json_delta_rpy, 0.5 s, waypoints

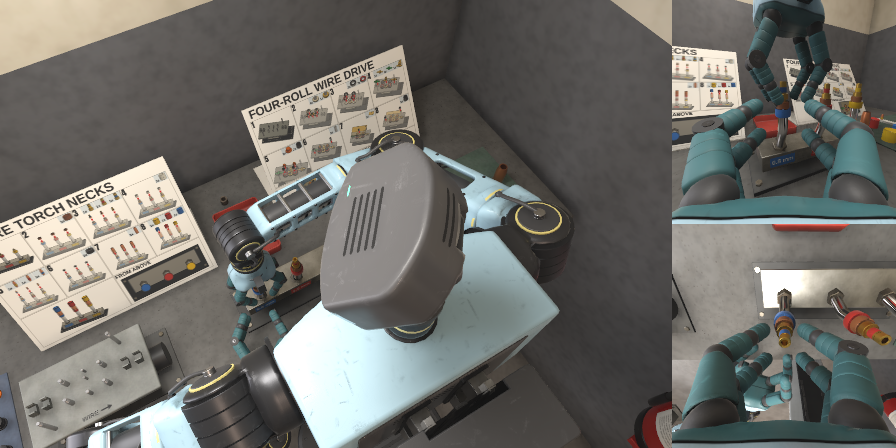R 338 126 148, 0 0 -100, 0 -100 0, 27, tips 19 -22 131, 19 22 131, -19 21 131, -19 -21 131. L 290 151 120, 90 -38 22, -39 -92 0, 42, tips 19 29 131, 19 -30 132, -19 -29 131, -19 29 131. Base. Camera -88 165 1079, 45 -23 -86, -49 -87 -2

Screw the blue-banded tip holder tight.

{"right": {"position": {"x": 5.7, "y": -15.5, "z": 0.2}, "rotation": {"roll": 0.0, "pitch": 0.1, "yaw": 55.2}, "grip": 0.25, "thumb": {"thumb_x": 0.0, "thumb_y": -0.8, "thumb_z": -0.4}, "index": {"index_x": 0.0, "index_y": -0.1, "index_z": 0.0}, "middle": {"middle_x": 0.0, "middle_y": 0.3, "middle_z": 0.1}, "ring": {"ring_x": 0.0, "ring_y": 0.1, "ring_z": -0.1}}, "left": {"thumb": {"thumb_x": 0.0, "thumb_y": 0.1, "thumb_z": 0.0}, "index": {"index_x": 0.0, "index_y": 0.4, "index_z": -0.1}, "middle": {"middle_x": 0.0, "middle_y": 0.2, "middle_z": -0.3}, "ring": {"ring_x": 0.0, "ring_y": 0.3, "ring_z": 0.0}}, "base": {"forward": 0.0, "left": -0.1, "turn_left": 0.0}}
